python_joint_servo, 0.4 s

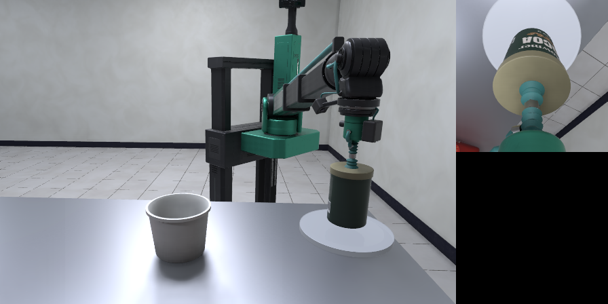R joints 43 100 194 226 0 -100 -43, 694 -608 135, 0 0 -100, 0 100 0, 0. Torso joints 555. Camera 947 -1146 299, -72 65 -24, 67 74 0
arm.servo_j([0.756, 1.753, 0.194, 0.226, -0.001, -1.754, -0.757])
arm.gripper.move(0.000)
torso.move(0.555)

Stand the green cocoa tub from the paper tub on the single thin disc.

arm.servo_j([0.755, 1.732, 0.192, 0.224, 0.000, -1.734, -0.755])
